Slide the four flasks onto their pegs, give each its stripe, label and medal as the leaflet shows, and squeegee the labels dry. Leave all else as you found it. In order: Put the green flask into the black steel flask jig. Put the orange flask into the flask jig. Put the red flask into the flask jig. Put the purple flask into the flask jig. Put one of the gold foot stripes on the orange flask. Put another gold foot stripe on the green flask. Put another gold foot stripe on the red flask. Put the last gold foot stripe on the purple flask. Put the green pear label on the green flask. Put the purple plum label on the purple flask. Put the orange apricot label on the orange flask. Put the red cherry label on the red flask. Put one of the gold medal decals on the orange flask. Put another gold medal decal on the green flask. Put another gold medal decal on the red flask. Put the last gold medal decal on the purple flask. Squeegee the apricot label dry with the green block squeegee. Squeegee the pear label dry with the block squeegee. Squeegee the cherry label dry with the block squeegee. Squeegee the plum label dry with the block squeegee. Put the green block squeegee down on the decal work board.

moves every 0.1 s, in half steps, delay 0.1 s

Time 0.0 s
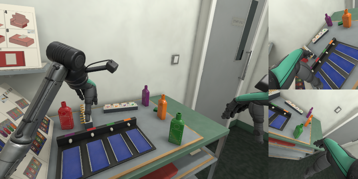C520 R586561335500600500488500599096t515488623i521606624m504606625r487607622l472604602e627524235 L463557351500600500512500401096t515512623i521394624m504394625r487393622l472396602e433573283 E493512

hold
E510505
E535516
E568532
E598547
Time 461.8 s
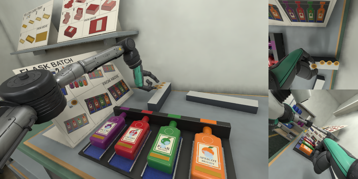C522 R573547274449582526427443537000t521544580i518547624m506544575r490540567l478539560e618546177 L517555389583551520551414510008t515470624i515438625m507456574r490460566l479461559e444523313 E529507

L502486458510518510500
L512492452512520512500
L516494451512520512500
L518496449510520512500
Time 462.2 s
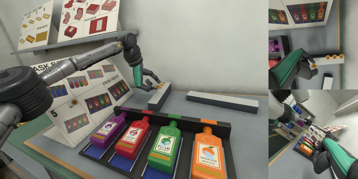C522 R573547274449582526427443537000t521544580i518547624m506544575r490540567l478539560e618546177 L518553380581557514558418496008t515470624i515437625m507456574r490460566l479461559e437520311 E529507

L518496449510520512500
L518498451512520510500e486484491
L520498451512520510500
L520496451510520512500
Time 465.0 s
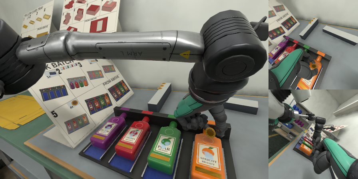C522 R573547275449582526427443537000t521544580i518547624m506544575r490540567l478539560e618546177 L539557309540591494540476411008t515470624i515437625m507456574r490460566l479461559e446502303 E529507

hold
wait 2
L498502502
L496504502502502502500
L496506502
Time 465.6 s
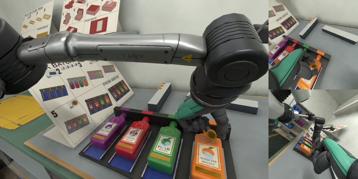C522 R573547275449582526427443537000t521544580i518547624m506544575r490540567l478539560e618546177 L539558309541591494539477411008t515470624i515437625m507456574r490460566l479461559e446502303 E529507

L498506502
L498506502
L498506502502502502500
L498506500
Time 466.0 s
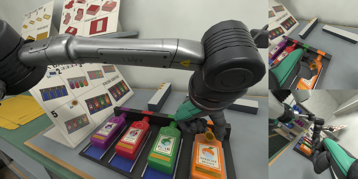C522 R573547275449582526427443537000t521544580i518547624m506544575r490540567l478539560e618546177 L539559310540592494539478410008t515470624i515437625m507456574r490460566l479461559e446502303 E529507

L498506500
L500506500502500500500
L500506500504500500500
L500506500506500500500
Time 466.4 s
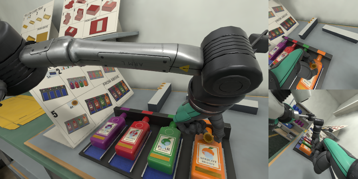C522 R573547275449582526427443537000t521544580i518547624m506544575r490540567l478539560e618546177 L538561310539592495538479410008t515470624i515437625m507456574r490460566l479461559e446502303 E529507

L500504502508500500500
L498502502506500502500
L498502502506500502500
hold
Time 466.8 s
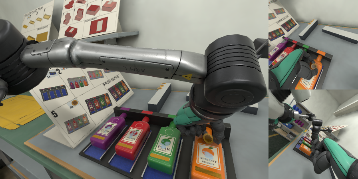C522 R573547275449582526427443537000t521544580i518547624m506544575r490540567l478539560e618546177 L538562310538592500538484409008t515470624i515437625m507456574r490460566l479461559e447502303 E529507

hold
hold
L500498498
L502498496
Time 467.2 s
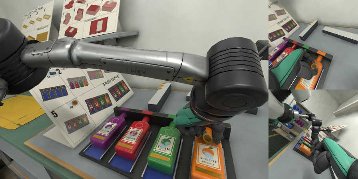C522 R573547275449582526427443537000t521544580i518547624m506544575r490540567l478539560e618546177 L538562311538593501538486409008t515470624i515437625m507456574r490460566l479461559e448502303 E529507

hold
L502500498
L500500498
hold
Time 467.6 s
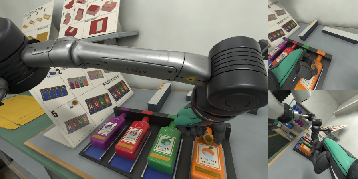C522 R573547275449582526427443537000t521544580i518547624m506544575r490540567l478539560e618546177 L539562310538593501538486409008t515470624i515437625m507456574r490460566l479461559e448502303 E529507

hold
hold
hold
L500500502
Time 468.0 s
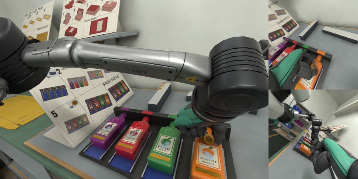C522 R573547275449582526427443537000t521544580i518547624m506544575r490540567l478539560e618546177 L539562310538593501538486409008t515470624i515437625m507456574r490460566l479461559e448502303 E529507

hold
L498500504
hold
L498500502
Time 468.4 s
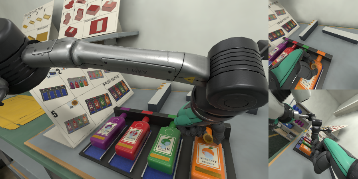C522 R573547275449582526427443537000t521544580i518547624m506544575r490540567l478539560e618546177 L538562311538593501538486409008t515470624i515437625m507456574r490460566l479461559e448502303 E529507

L500498502
L500498502
hold
L498500502
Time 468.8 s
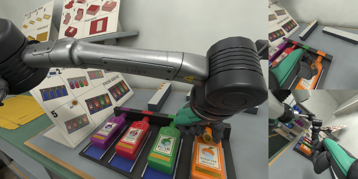C522 R573547275449582526427443537000t521544580i518547624m506544575r490540567l478539560e618546177 L538562311538593501538486409008t515470624i515437625m507456574r490460566l479461559e448502303 E529507

hold
hold
hold
hold
hold
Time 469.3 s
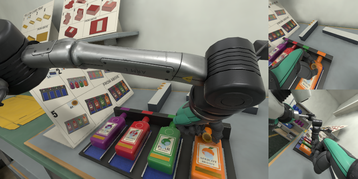C522 R573547275449582526427443537000t521544580i518547624m506544575r490540567l478539560e618546177 L538562311538593501538486409008t515470624i515437625m507456574r490460566l479461559e447502303 E529507

hold
Re500492498
hold
Re500484496
hold
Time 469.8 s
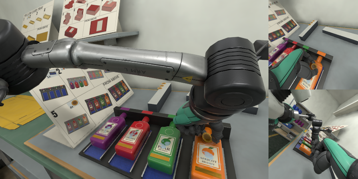C522 R573547275449582526427443537000t521544580i518547624m506544575r490540567l478539560e618545177 L538562311538593501538486409008t515470624i515437625m507456574r490460566l479461559e447502303 E529507

Re500484496
hold
Re500486496
hold
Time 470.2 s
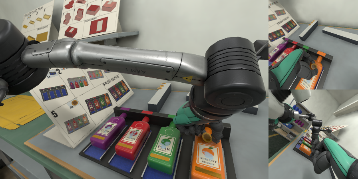C522 R573547275449582526427443537000t521544580i518547624m506544575r490540567l478539560e618542176 L538562311538593501538486409008t515470624i515437625m507456574r490460566l479461559e447502303 E529507

hold
hold
hold
hold
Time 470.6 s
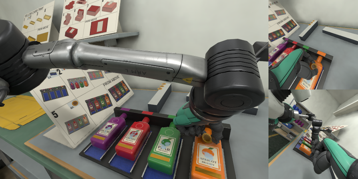C522 R573547275449582526427443538000t521544580i518547624m506544575r490540567l478539560e618541176 L538563311538593501538486409008t515470624i515437625m507456574r490460566l479461559e448502303 E529507

hold
R494504512498502504500 L504490490t500506500i500494500
R489510528494504508500 L509482480t500511500i500488500
R485514537490504510500 L509482478498500500500t500516500i500484500
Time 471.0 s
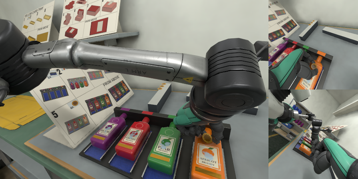C522 R573548276448582526428442538000t521544580i518547624m506544575r490540567l478539560e618541176 L539562311538593501538486409010t515471624i515436625m507456574r490460566l479461559e448502303 E529507

R482514541490506510500 L509486480t500517500i499482500
R482516545490508512500 L509490482494500498500t500518500i500482500
R482516547490508512500 L507492484492500498500t500516500i500485500
R480516549490506512500 L504496488492500498500
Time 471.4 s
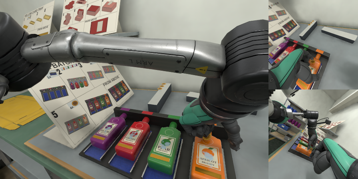C522 R569551285442579522435440546000t521544580i518547624m506544575r490540567l478539560e619542184 L541559306538592499538483409040t515490625i515415625m507456574r490460566l479461559e450500302 E529507

R478516549487506514500 L504498492490500498500
R480516547487508514500 L502500494490500500500
R480518545490508512500 L500502496490500500500
R476518543490508512500 L500502498492500498500
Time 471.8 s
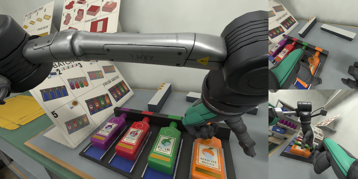C522 R565554295436575517443438554000t521544580i518547624m506544575r490540567l478539560e620544194 L541558304539592493538477410055t515501624i515406625m507456574r490460566l479461559e450501303 E529507

R470516541492508512500 L500502500494500498500
R463514535494506508500
R455512524494504506500
R453510512
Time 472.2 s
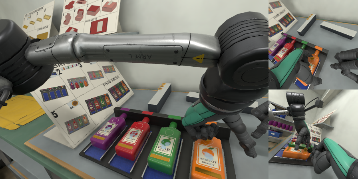C522 R559558304431570515451438561000t521544580i518547624m506544575r490540567l478539560e619546203 L542559304540591489538472412055t515501624i515406625m507456574r490460566l479461559e449502303 E529507

R456508504
R462506503
R466506503
R472504501
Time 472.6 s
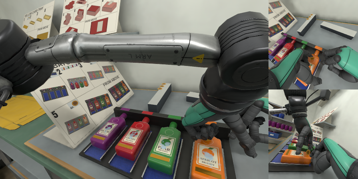C522 R549560307430569515452438562000t521544580i518547624m506544575r490540567l478539560e618547206 L542559304540591489538473412055t515501624i515406625m507456574r490460566l479461559e449502303 E529507

R478502501
R488500502
R496500500
hold
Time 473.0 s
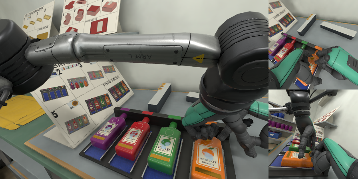C522 R545561308430569515452438562000t521544580i518547624m506544575r490540567l478539560e618547208 L542559304540591489538473412055t515501624i515406625m507456574r490460566l479461559e449502303 E529507

hold
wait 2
L498500502
hold
L498502504
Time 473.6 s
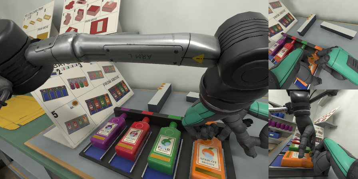C522 R545561307430569515452438562000t521544580i518547624m506544575r490540567l478539560e618547208 L541559304540591489538473412055t515501624i515406625m507456574r490460566l479461559e449503303 E529507

L498502504
L498502504
L498502504
L498502504
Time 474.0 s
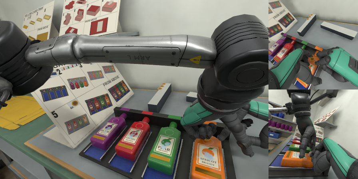C522 R545561307430569515452438562000t521544580i518547624m506544575r490540567l478539560e618547208 L541559305540591489538473412055t515501624i515406625m507456574r490460566l479461559e449503304 E529507

L498502504
L500500500
L500500496
L500498494
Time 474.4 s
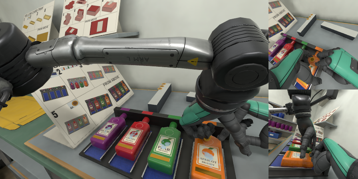C522 R545561307430569515452438562000t521544580i518547624m506544575r490540567l478539560e618547208 L541560305540591489538473412055t515501624i515406625m507456574r490460566l479461559e448503304 E529507

L500498492
L500500492
L500500494
L500500494
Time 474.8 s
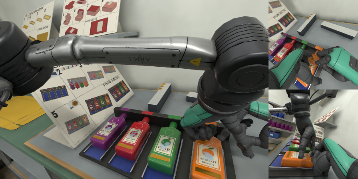C522 R545561307430569515452438562000t521544580i518547624m506544575r490540567l478539560e618547208 L541560304540591489538473412055t515501624i515406625m507456574r490460566l479461559e449503304 E529507

L500498494
L500498494
hold
L502500498
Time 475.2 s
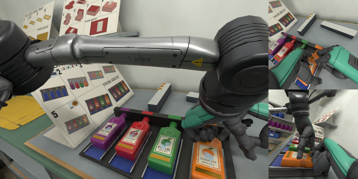C522 R545561307430569515452438562000t521544580i518547624m506544575r490540567l478539560e618547208 L541560303540591489538473412055t515501624i515406625m507456574r490460566l479461559e449503304 E529507

hold
hold
hold
L498498502
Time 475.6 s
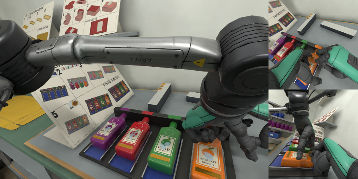C522 R545561307430569515452438562000t521544580i518547624m506544575r490540567l478539560e618547208 L541560303540591489538473412055t515501624i515406625m507456574r490460566l479461559e449503304 E529507

L498498504
L498498506
L500500506
L500500506
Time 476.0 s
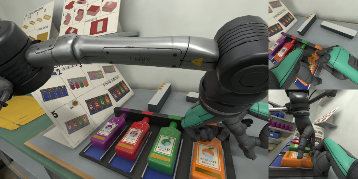C522 R545561307430569515452438562000t521544580i518547624m506544575r490540567l478539560e618547208 L541560304540591489538473412055t515501624i515406625m507456574r490460566l479461559e449503304 E529507

L500500506
L498500506
L498500506
L500500506
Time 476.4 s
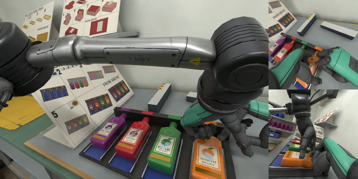C522 R545561307430569515452438562000t521544580i518547624m506544575r490540567l478539560e618547208 L541560305540591489538473412055t515501624i515406625m507456574r490460566l479461559e449503304 E529507

L500500506
hold
L500498502
hold
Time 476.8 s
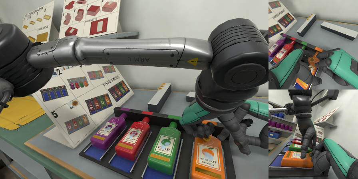C522 R545561307430569515452438562000t521544580i518547624m506544575r490540567l478539560e618547208 L541560306540591489538473412055t515501624i515406625m507456574r490460566l479461559e448504304 E529507

hold
L498500500
hold
L500500500
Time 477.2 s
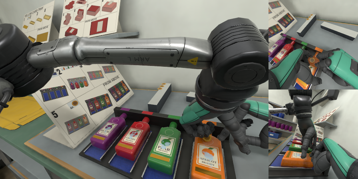C522 R545561307430569515452438562000t521544580i518547624m506544575r490540567l478539560e618547208 L541560306540591489538473412055t515501624i515406625m507456574r490460566l479461559e448504304 E529507

hold
hold
hold
hold
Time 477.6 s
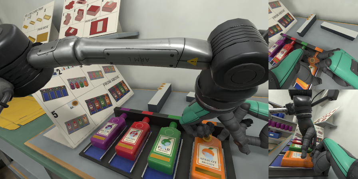C522 R545561307430569515452438562000t521544580i518547624m506544575r490540567l478539560e618547208 L541560306540591489538473412055t515501624i515406625m507456574r490460566l479461559e448504304 E529507

hold
L498500502
hold
hold
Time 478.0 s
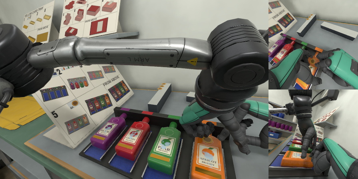C522 R545561307430569515452438562000t521544580i518547624m506544575r490540567l478539560e618547208 L541560307540591489538473412055t515501624i515406625m507456574r490460566l479461559e448504304 E529507

hold
L500500498
hold
L500500496
L500498496
L500498494
L502498494
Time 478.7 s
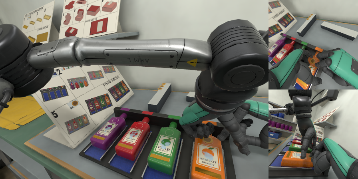C522 R545561307430569515452438562000t521544580i518547624m506544575r490540567l478539560e618547208 L541560306540591489538473412055t515501624i515406625m507456574r490460566l479461559e448504304 E529507

hold
L500500496
hold
hold
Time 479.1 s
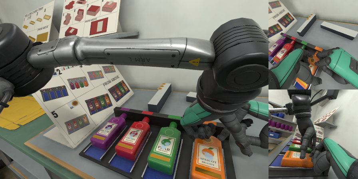C522 R545561307430569515452438562000t521544580i518547624m506544575r490540567l478539560e618547208 L541560305540591489538473412055t515501624i515406625m507456574r490460566l479461559e449504304 E529507

hold
L500496500
L500492502
R498500502 L498488504
R496500504 L496486506
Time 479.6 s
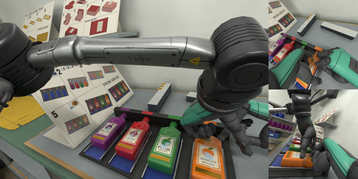C522 R545561307430569515452438562000t521544580i518547624m506544575r490540567l478539560e618547208 L541559305540591489538473412055t515501624i515406625m507456574r490460566l479461559e449503304 E529507

R494500506 L498486506
R492502508 L498486508
R490504510 L498488506e496492496
R488504510 L500492504
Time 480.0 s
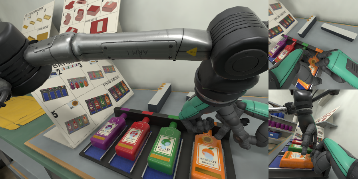C522 R544561309430569515452438562000t521544580i518547624m506544575r490540567l478539560e617547210 L541557307540591489538473412055t515501624i515406625m507456574r490460566l479461559e448503304 E529507

R486504507 L500494502
R490506508
R494506508
R494506506
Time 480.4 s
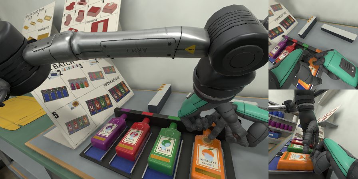C522 R541563311430569515452438562000t521544580i518547624m506544575r490540567l478539560e617548213 L541556308540591489538473412055t515501624i515406625m507456574r490460566l479461559e448503304 E529507

R496504502
R500502500
R500502498
hold
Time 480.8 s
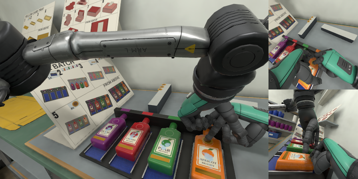C522 R541564312430569515452438562000t521544580i518547624m506544575r490540567l478539560e616548214 L541556308540591489538473412055t515501624i515406625m507456574r490460566l479461559e447503304 E529507

hold
hold
R500500500
R500502500
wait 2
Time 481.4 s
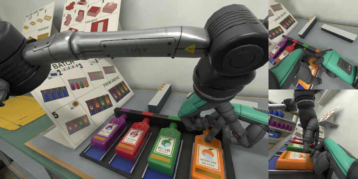C522 R541565312430569515452438562000t521544580i518547624m506544575r490540567l478539560e616549213 L541556308540591489538473412055t515501624i515406625m507456574r490460566l479461559e447503304 E529507

R500500498
hold
R498500498
R498500496
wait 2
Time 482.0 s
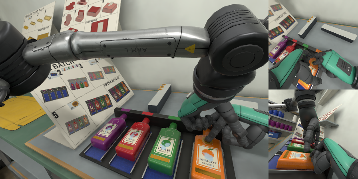C522 R540565311430569515452438562000t521544580i518547624m506544575r490540567l478539560e616549213 L541556308540591489538473412055t515501624i515406625m507456574r490460566l479461559e447503304 E529507

R498498498
L500500500
hold
R500500498
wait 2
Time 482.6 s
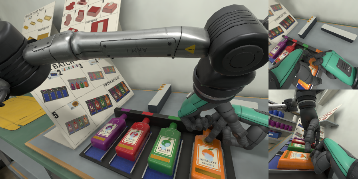C522 R540565311430569515452438562000t521544580i518547624m506544575r490540567l478539560e616549213 L541556308540591489538473412055t515501624i515406625m507456574r490460566l479461559e448503304 E529507

hold
R498500500
R498500498
R498500496
R498498496
Ri499501500
R498500498
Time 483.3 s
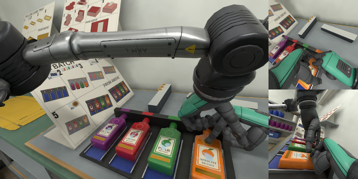C522 R540565310430569515452438562000t521544580i518547624m506544575r490540567l478539560e616549212 L541556308540591489538473412055t515501624i515406625m507456574r490460566l479461559e448503304 E529507

hold
R500500498
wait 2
Ri500503501
R500502500
hold
R498502500i499503501
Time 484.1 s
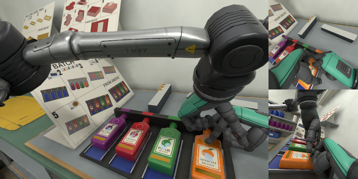C522 R540565310430569515452438562000t521544580i518547624m506544575r490540567l478539560e617549212 L541556308540591489538473412055t515501624i515406625m507456574r490460566l479461559e448503304 E529507

R498502500i499503501
hold
hold
R500504500
R500508500
